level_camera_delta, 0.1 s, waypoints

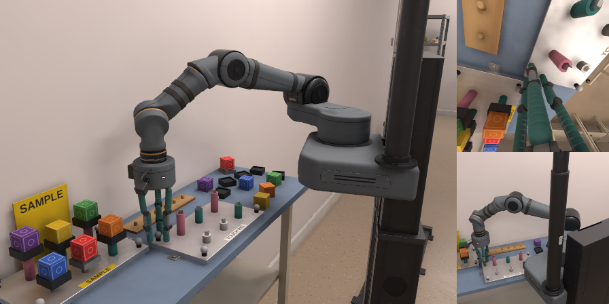R -175 510 958, 2 100 -1, 84 -1 54, 31. Base. Camera 543, 0 29 96, 100 0 0

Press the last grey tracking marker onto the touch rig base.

R500501500501498502469 B500500500
